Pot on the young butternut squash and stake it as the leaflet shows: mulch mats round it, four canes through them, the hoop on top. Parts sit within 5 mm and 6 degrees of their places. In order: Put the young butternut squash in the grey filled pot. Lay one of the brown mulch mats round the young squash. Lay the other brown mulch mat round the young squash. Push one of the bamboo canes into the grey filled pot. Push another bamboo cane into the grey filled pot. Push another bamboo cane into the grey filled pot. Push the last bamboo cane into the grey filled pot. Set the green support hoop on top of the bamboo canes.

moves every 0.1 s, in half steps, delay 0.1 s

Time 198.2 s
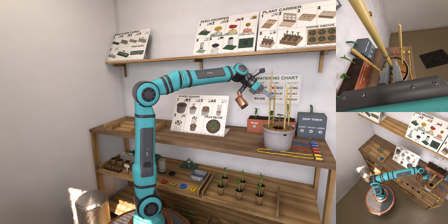C512 R646546537575562477471500404007

R496498498
R497498497
R495502496
R495504496
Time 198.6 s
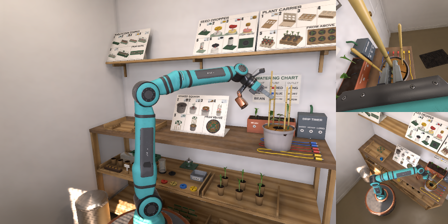C512 R646546537575562477471500404007

R495508496
R497508497
R496510498
R496510498
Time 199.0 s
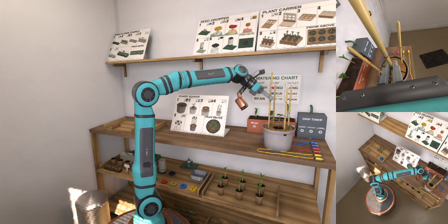C512 R646548536575561477471500404007

R496510500
R498508499
R498506499
R498504499
